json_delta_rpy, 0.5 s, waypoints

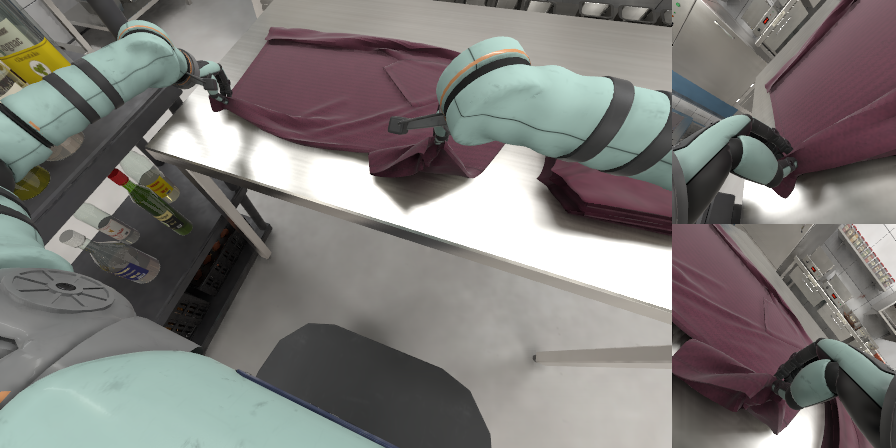R 525 17 99, 6 0 -100, 99 11 6, 0, tips 14 39 101, 18 48 105, 4 44 103. L 563 497 37, 6 2 -100, -97 -23 -6, 0, tips 15 -37 101, 19 -49 105, 3 -50 105. Base. Head 22 52. Camera 168 30 454, 39 23 -89, 37 -93 -8

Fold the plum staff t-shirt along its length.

{"right": {"position": {"x": 39.6, "y": -0.3, "z": 32.7}, "rotation": {"roll": 0.4, "pitch": -0.9, "yaw": -0.8}, "thumb": {"thumb_x": 2.9, "thumb_y": 23.5, "thumb_z": -14.2}, "index": {"index_x": -1.6, "index_y": -20.8, "index_z": -10.2}, "middle": {"middle_x": 0.2, "middle_y": -6.9, "middle_z": -3.8}}, "left": {"position": {"x": 3.8, "y": 0.9, "z": 6.1}, "rotation": {"roll": 0.4, "pitch": -1.2, "yaw": -1.0}, "thumb": {"thumb_x": 2.6, "thumb_y": -24.3, "thumb_z": -14.3}, "index": {"index_x": -2.5, "index_y": 20.8, "index_z": -10.5}, "middle": {"middle_x": 0.6, "middle_y": 11.7, "middle_z": -5.3}}}
